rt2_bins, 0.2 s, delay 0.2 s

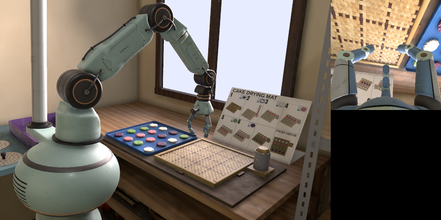R 535 -83 911, -1 0 -100, 32 95 0, 59, tips 0 -38 147, 33 19 147, -32 19 146. Base. Camera -440 -858 1349, 67 70 -26, 73 -69 2

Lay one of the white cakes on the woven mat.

0 123 165 119 127 128 123 149 128 128 128 128 128 128 128 128 128 128 128 128
